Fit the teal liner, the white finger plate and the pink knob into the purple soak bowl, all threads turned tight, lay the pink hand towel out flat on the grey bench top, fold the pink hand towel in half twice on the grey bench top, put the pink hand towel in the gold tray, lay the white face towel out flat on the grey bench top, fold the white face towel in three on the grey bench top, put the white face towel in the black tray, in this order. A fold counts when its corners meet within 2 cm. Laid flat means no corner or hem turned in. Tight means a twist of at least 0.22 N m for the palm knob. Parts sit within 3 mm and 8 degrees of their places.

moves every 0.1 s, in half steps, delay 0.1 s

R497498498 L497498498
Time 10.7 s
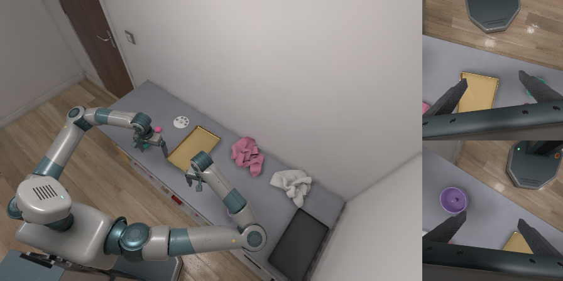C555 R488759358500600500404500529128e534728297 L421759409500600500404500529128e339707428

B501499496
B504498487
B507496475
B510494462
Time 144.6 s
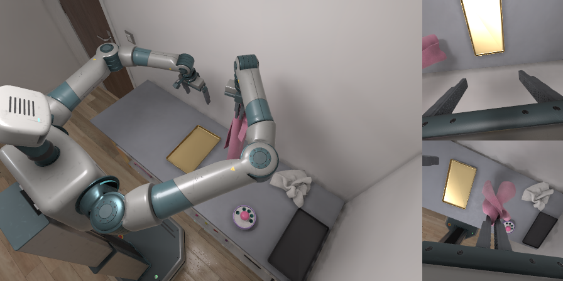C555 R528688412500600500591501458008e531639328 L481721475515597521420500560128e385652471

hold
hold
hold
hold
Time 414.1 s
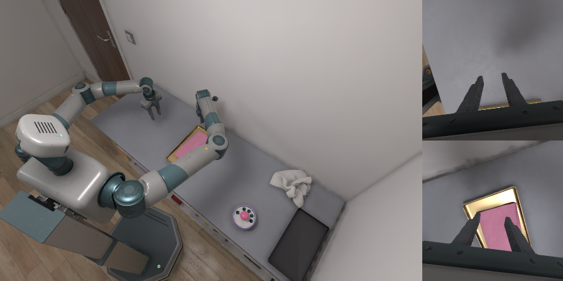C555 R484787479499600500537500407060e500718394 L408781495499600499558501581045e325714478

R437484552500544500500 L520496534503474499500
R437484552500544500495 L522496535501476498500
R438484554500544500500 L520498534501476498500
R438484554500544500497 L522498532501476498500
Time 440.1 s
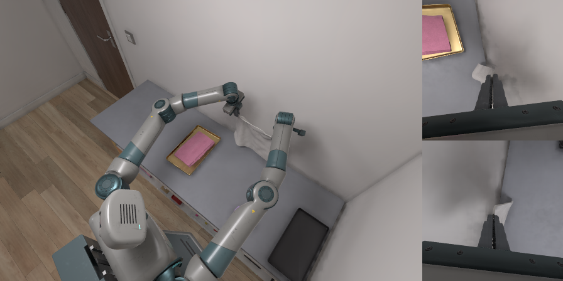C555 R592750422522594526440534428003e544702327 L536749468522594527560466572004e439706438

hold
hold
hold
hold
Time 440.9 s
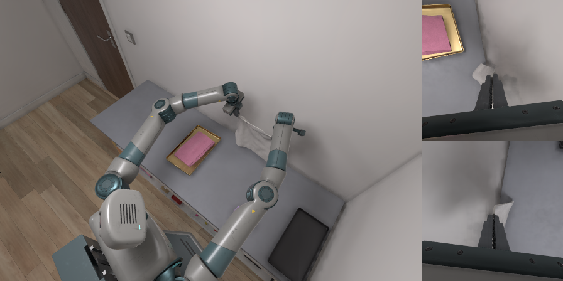C555 R592750422522594526440534428003e544702327 L536749468522594527560466572004e439706438

hold
hold
hold
hold
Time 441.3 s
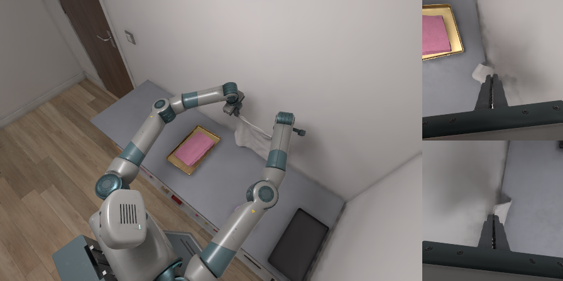C555 R592750422522594526440534428003e544702327 L536749468522594527560466572004e439706438

hold
hold
hold
hold
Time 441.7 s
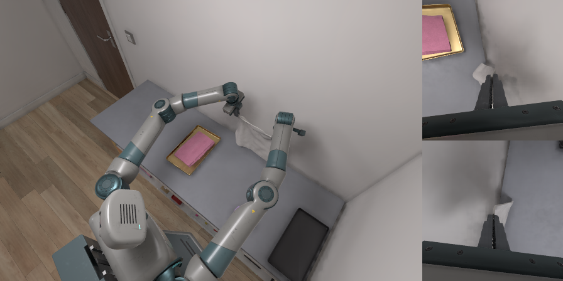C555 R592750422522594526440534428003e544702327 L536749468522594527560466572004e439706438

hold
hold
hold
hold
hold
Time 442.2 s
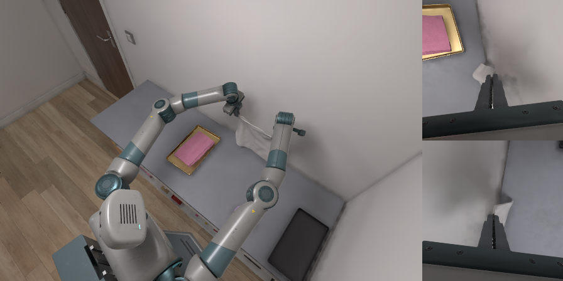C555 R592750422522594526440534428003e544702327 L536749468522594527560466572004e439706438

hold
hold
hold
R501490498505500496500 L501498506504500498500
R505484503509500494500 L504500512507502493500
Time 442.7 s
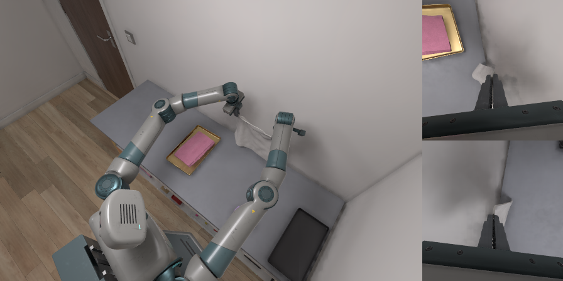C555 R592750422522594526440534428003e544703326 L536749468522594527560466572004e439706438

R508478506510500492500 L505500518510504492500
R509478508512500494500 L505500518511504491500
R509476508511500491500 L505500518513504492500
R510478507511500491500 L502500518511504491500
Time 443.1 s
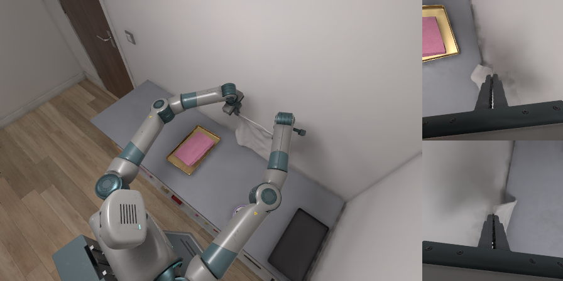C555 R593747424526591531441541430003e547702324 L537750471526591531560459569004e436708439

R506484502509500494500 L502498511
R501492496 L499498502
R491506484 L491506489
R483520471 L481518475
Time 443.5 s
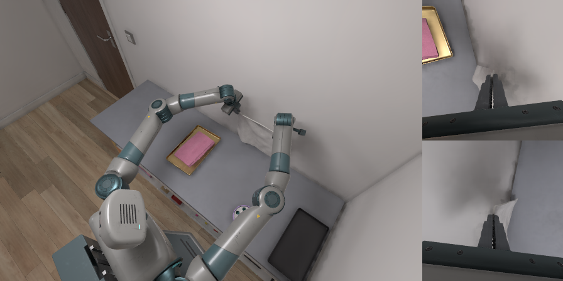C555 R594744425529589535443546432003e550703321 L537750473530589534560455566004e434709440

R469538454 L467534460
R457550443 L457542450502500501500
R451558437 L451552444
R450562436 L452556443
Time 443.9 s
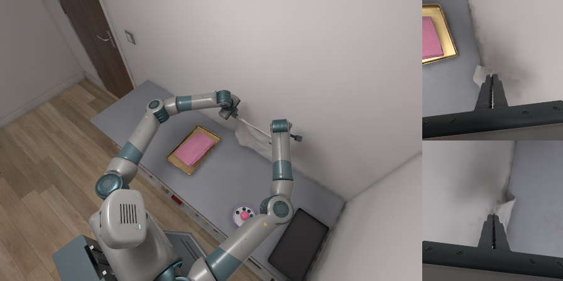C555 R589751418530589536443547432003e560710309 L532756467530589535559454566004e427713443

R448562437496500502500 L452558443499500502500
R448564437 L452558443
R450564436495500504500 L454558444498502503500
R452566435 L454558444e472528505
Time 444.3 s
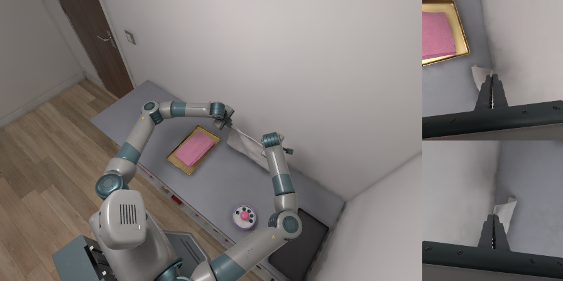C555 R580762408529589535443546432003e566718299 L524767457530589535560454566004e419719445

R453566438495500504500 L454558444498502503500
R452566440 L452558443498500503500
R449566440495500504500 L452560443498500503500
R450566439495502504500 L457560443498502503500
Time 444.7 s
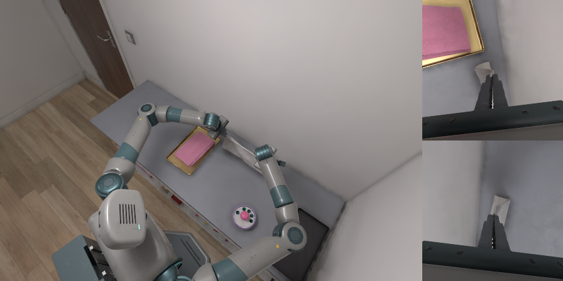C555 R572774398528590534442543431003e570725291 L516777448528590534561456566004e414724446

R452566440494502505500 L458562444497502505500
R453568441494500505500 L460560445497502505500e486526500
R452570443493500507500 L457560446497502505500
R455572442493500507500 L455560445497504505500
